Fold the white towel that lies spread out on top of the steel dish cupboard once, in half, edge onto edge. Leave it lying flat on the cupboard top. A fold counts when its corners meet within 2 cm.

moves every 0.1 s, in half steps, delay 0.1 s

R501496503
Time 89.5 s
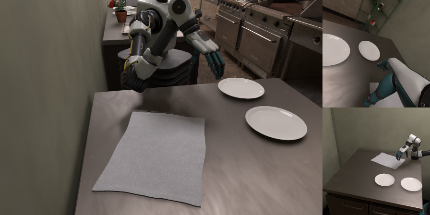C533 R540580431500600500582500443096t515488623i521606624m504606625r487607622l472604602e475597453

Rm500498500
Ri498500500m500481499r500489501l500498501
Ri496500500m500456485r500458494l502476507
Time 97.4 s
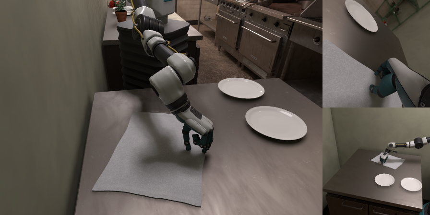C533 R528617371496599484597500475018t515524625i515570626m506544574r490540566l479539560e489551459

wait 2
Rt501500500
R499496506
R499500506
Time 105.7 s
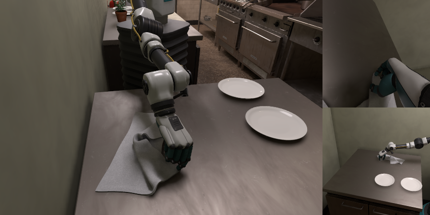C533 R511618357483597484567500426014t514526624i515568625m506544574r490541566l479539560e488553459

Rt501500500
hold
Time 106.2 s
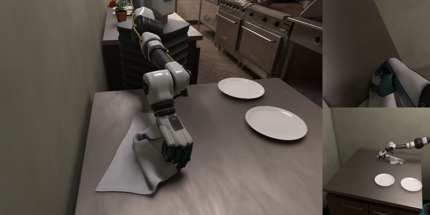C533 R511618357483597484567500426012t514528624i515566625m506544574r490541566l479539560e489552459

Rt500504500i500495500
Rt500504500i500495500
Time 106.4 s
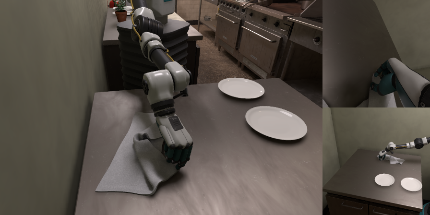C533 R511618357483597484567500426008t515531624i515564625m506544574r490541566l479539560e489552459

Ri501495500
Rt501504500i501495500
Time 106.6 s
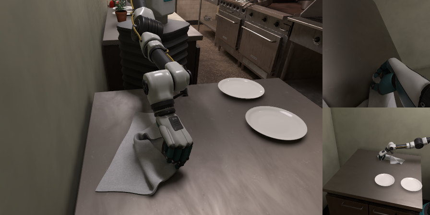C533 R511618357483597484567500426004t514533624i515561626m506544574r490541566l479539560e489552459

Rt501504500i501495500
Rt501504500i501495500
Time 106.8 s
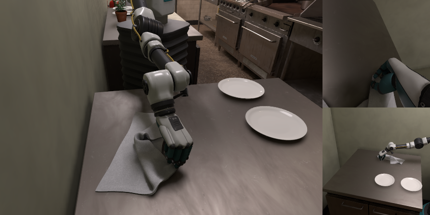C533 R511618357483597484567499426001t514535624i516558626m506544574r490541566l479539560e489552459

Rt501505500i501495500
Ri500494500
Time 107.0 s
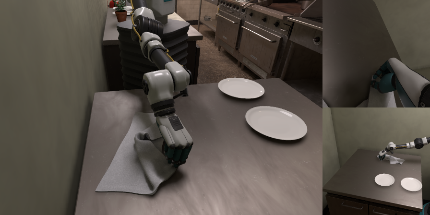C533 R511618357483597484567499426000t514537624i516556626m506544574r490541566l479539560e489552459

Rt500506500i500494499
Rt501507500i501493498
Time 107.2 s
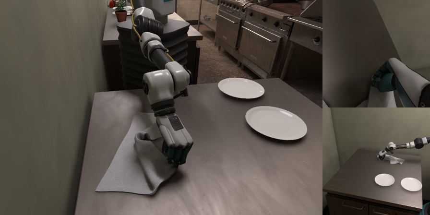C533 R511618357483597484567499426000t514537625i516554626m506544574r490541566l479539560e489552459

Ri501496499
Rt501508497i501491497m500500499r500500499l500500499
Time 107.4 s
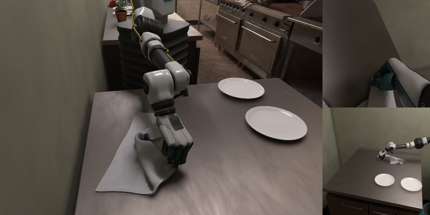C533 R511617357483597484567499426000t514538626i516554626m506544574r490541566l479539560e489552459

Rt502513495i502486495m500500497r500500497l500500497
Rl501500497
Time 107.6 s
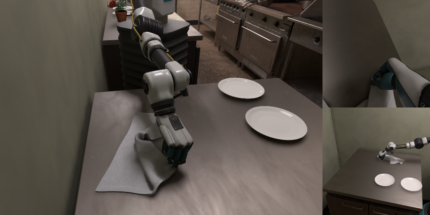C533 R511617357483597484567499426000t514538626i516554626m506544574r490541565l479539559e489552459

Rm500500497r500500497
Rm500500497r500500497l501501497
Rm500500497
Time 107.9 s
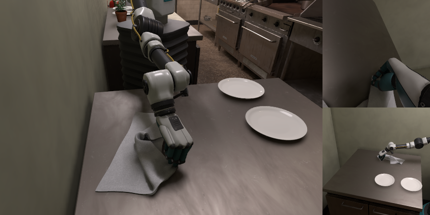C533 R511618357483597484567499426000t514538625i516553626m506544571r490540563l479539557e489552459

Rm500500497r500500497l500500498
R497496507m500500497r500500497l500500498
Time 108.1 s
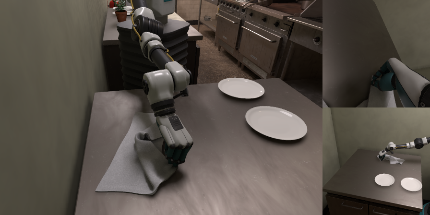C533 R511618357483597484567499426000t514538625i516553626m506544569r490540561l479540555e489552459

R487474505m500500497l500500498
R475450502497502501500m500500497r500501497l500501498
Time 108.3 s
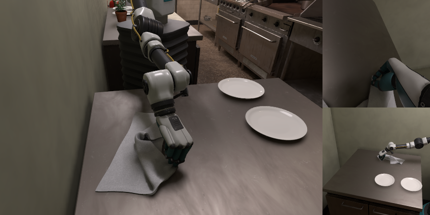C533 R511617357483597484567499426000t514538625i516553626m506544567r491540560l479539554e488553459

R462432496493504501500m500500497
R452430493491504500500m500501498l500501499
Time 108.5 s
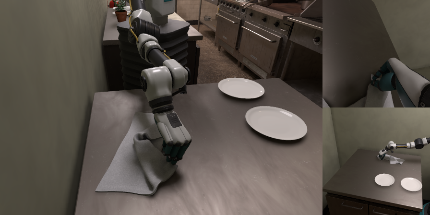C533 R509613357482597484566499425000t514538625i516553626m506544565r491541558l479540553e483556460

R441438490490506502500m500501498r499501499l500501499
R435450487490506502500
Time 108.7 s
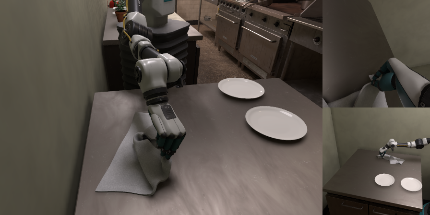C533 R504607356482596481565497424000t514538625i516553626m506544564r491541557l479540552e477558460

R428466484488506501500r499501499l500501499
R424482482488506501500r500501499
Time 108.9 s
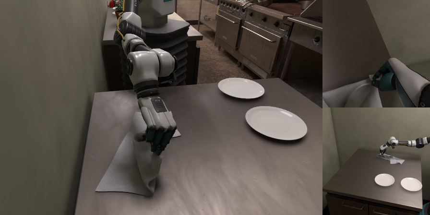C533 R497602354480596478564495423000t514538625i516553626m506545563r490542556l478541551e471558460

R423502481488508503500
R426520483488508503500
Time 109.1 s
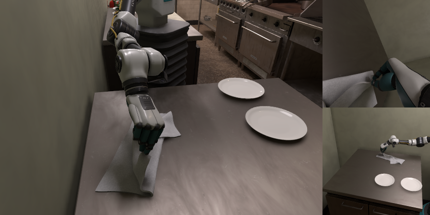C533 R489600351480594474562492422000t514538625i516553626m506545563r490542556l478542551e465557460

R433538486488506501500r500501500
R442550488490506502500
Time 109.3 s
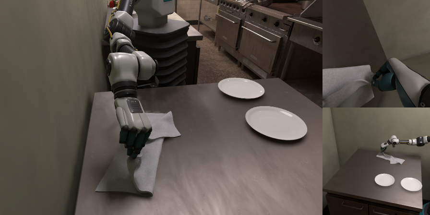C533 R482602349478593471560489421000t514538625i516553626m506545563r490543556l478542551e462557460

R457554493
R473548496495502502500
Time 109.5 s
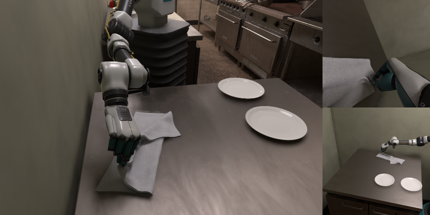C533 R475607347477592468558487420000t514538625i516553626m506545563r490543556l478542551e462557461

R488528501
hold
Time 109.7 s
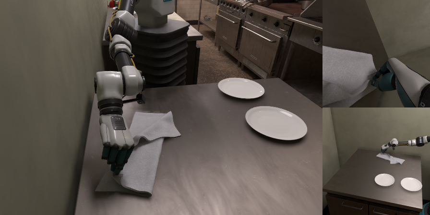C533 R472613346476591467558486420000t514538625i516553626m506545563r490543556l478542551e466556459

hold
hold
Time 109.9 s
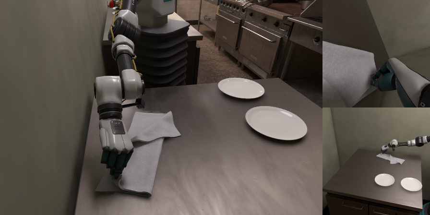C533 R472615345476591466558485420000t514538625i516553626m506545563r490543556l478542551e467555459

hold
hold
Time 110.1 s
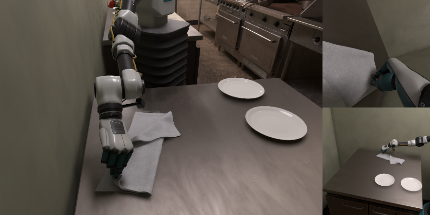C533 R472615346476591466558485420000t514538625i516553626m506545563r490543556l478542551e468555459

hold
R514476507
R528456506
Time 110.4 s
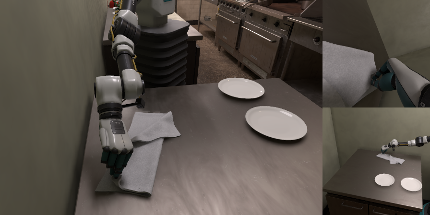C533 R472615346476591466558486420000t514538625i516553626m506545563r490543556l478542551e468555459

R535446505
R533444505
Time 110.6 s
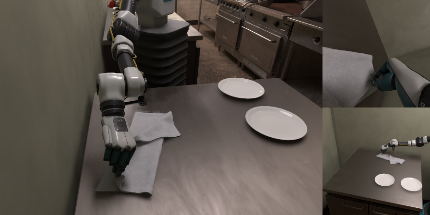C533 R474611345476591466558485420000t514538625i516553626m506545563r490543556l478542551e466556460

R522444506
R506446505
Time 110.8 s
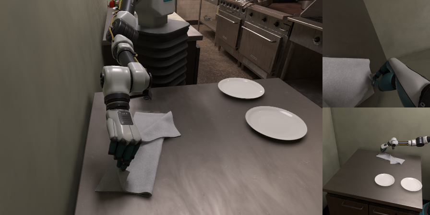C533 R478606345476591466558486420000t514538625i516552626m506545563r490543556l478542551e465557460

R497466505
hold
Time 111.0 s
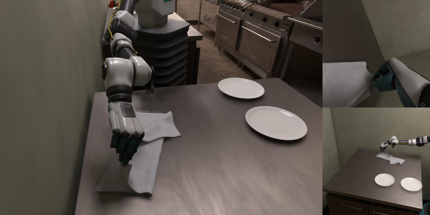C533 R479601345476591466558486420000t514538625i516553626m506545563r490543556l478542551e463556460

R499494506
hold
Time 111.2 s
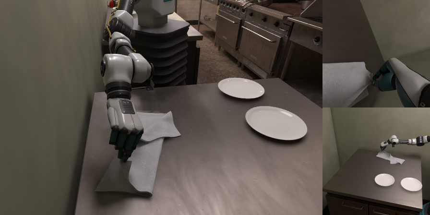C533 R478600345476591466558486420000t514538625i516553626m506545563r490543556l478542551e462556460

hold
hold
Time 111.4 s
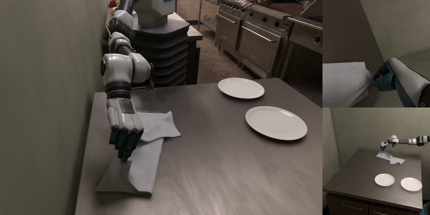C533 R479599345476591466558486420000t514538625i516553626m506545563r490543556l478542551e462556460

R490496506
R479496508
R473496510
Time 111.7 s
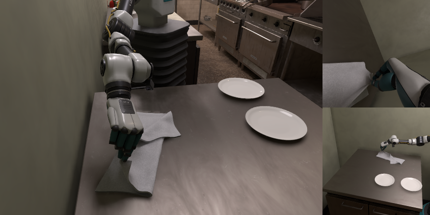C533 R478600346476591466558486420000t514538625i516553626m506545563r490543556l478542551e461556460

R475496510
R485494508
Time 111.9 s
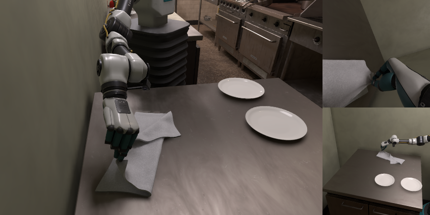C533 R475600346476591466558486420000t514538625i516553626m506545563r490543556l478542551e458556460

hold
hold
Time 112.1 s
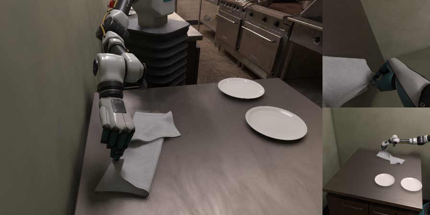C533 R473600346476591466558485420000t514538625i516553626m506545563r490543556l478542551e456556461

hold
hold
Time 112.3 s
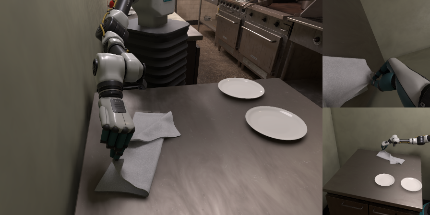C533 R473600346476591466558485420000t514538625i516553626m506545563r490543556l478542551e456556461

hold
R498492508
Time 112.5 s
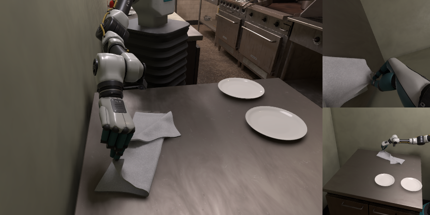C533 R473600346476591466558486420000t514538625i516553626m506545563r490543556l478542551e456555461

R500492509
R500492509
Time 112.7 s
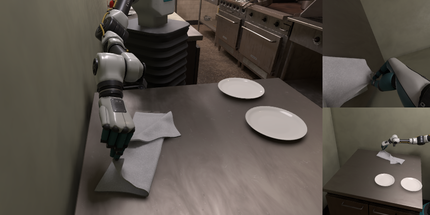C533 R473599347476591466558485420000t514538625i516553626m506545563r490543556l478542551e456556461

hold
hold
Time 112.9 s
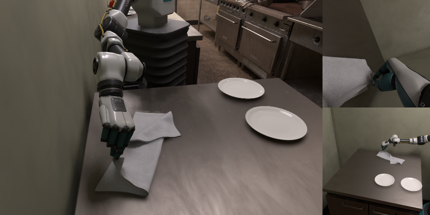C533 R473599347476591466558486420000t514538625i516553626m506545563r490543556l478542551e455556461

hold
R489512506
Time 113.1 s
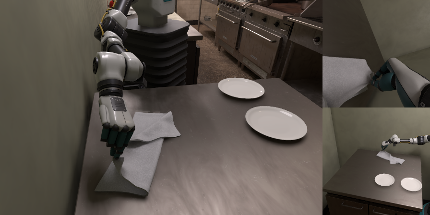C533 R473599347476591466558486420000t514538625i516553626m506545563r490543556l478542551e454556461

R477530507
R473546505
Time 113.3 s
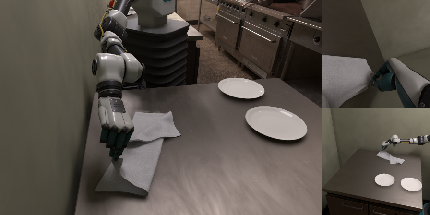C533 R472601347476591466558485420000t514538625i516553626m506545563r490543556l478542551e454556461

R481550502
R490548502
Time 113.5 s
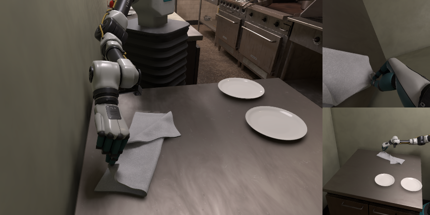C533 R469606347476591466558486420000t514538625i516553626m506545563r490543556l478542551e455556462

R499542502
R503524504
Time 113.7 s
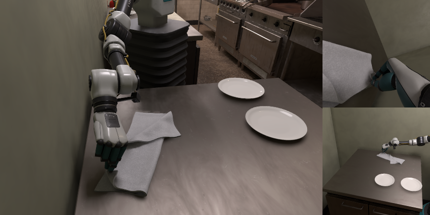C533 R468612347476591467558486420000t514538625i516553626m506545563r490543556l478542551e459557461

hold
hold
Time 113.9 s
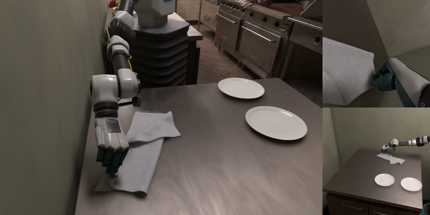C533 R469614346476591466558485420000t514538625i516552626m506545563r490543556l478542551e463557460

R498494508
hold
